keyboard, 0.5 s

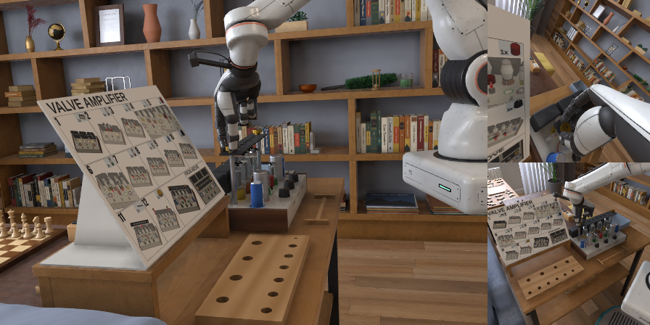R -43 186 1162, -1 100 0, -22 0 97, 15, tips 21 47 176, 34 83 178, 8 84 177, -14 61 79, -31 59 72. Base. Camera 1178, -1 20 98, 100 6 0

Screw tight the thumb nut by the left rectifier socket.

> e35 x15
